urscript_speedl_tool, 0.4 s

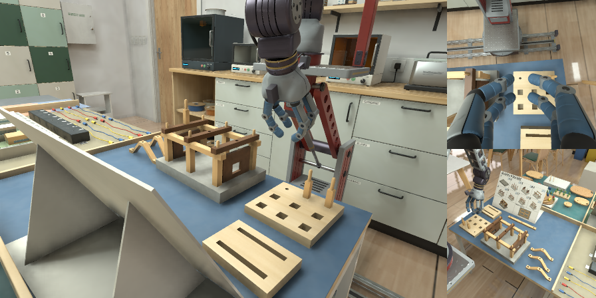R 159 166 566, 30 90 32, 72 0 -69, 22, tips 19 -19 146, 18 19 146, -18 19 146, -18 -19 147. Base. Camera 356, 1 36 93, 100 -3 0

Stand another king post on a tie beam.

speedl(in_tool([-0.047, 0.103, 0.143, 0.00, 0.00, 0.00]), a=5)
rq_move(209)
set_thumb([0.000, 0.000, 0.000])
set_index([0.000, 0.000, 0.000])
set_middle([0.000, 0.000, 0.000])
set_ring([0.000, 0.000, 0.000])
set_base([0.000, 0.000, 0.000])
